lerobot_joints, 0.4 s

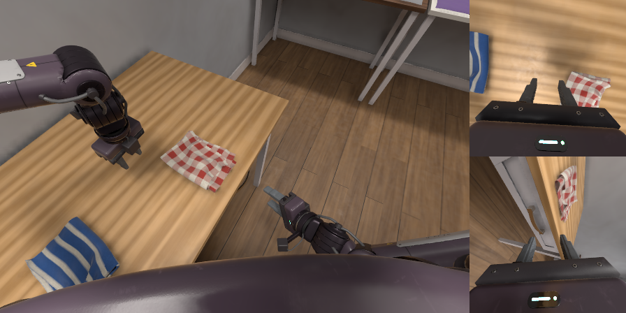R joints 38 67 -117 122 47 -17 -46, 363 -139 855, 75 45 -47, 41 24 88, 49. L joints 106 47 -117 107 -76 -2 25, 475 249 964, 8 13 -99, 84 -54 0, 43. Torso joints 779. Base. Head -6 57. Camera 124 -7 1476, 54 -5 -84, -10 -100 0
{"right_j1.pos": 38.3, "right_j2.pos": 66.8, "right_j3.pos": -117.3, "right_j4.pos": 121.7, "right_j5.pos": 47.5, "right_j6.pos": -17.2, "right_j7.pos": -46.5, "right_grip.pos": 45, "left_j1.pos": 105.9, "left_j2.pos": 46.5, "left_j3.pos": -117.1, "left_j4.pos": 106.6, "left_j5.pos": -75.9, "left_j6.pos": -1.9, "left_j7.pos": 25.4, "left_grip.pos": 39, "t1.pos": 778.6, "forward.pos": 0.0, "left.pos": 0.0, "turn_left.pos": 0.0, "pan.pos": -5.7, "tilt.pos": 57.2}

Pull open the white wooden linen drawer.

{"right_j1.pos": 31.5, "right_j2.pos": 53.3, "right_j3.pos": -114.2, "right_j4.pos": 99.3, "right_j5.pos": 55.4, "right_j6.pos": -7.4, "right_j7.pos": -39.5, "right_grip.pos": 45, "left_j1.pos": 105.9, "left_j2.pos": 46.5, "left_j3.pos": -117.1, "left_j4.pos": 106.7, "left_j5.pos": -75.9, "left_j6.pos": -1.9, "left_j7.pos": 25.4, "left_grip.pos": 39, "t1.pos": 778.5, "forward.pos": -0.2, "left.pos": 0.1, "turn_left.pos": 0.0, "pan.pos": -5.6, "tilt.pos": 57.2}
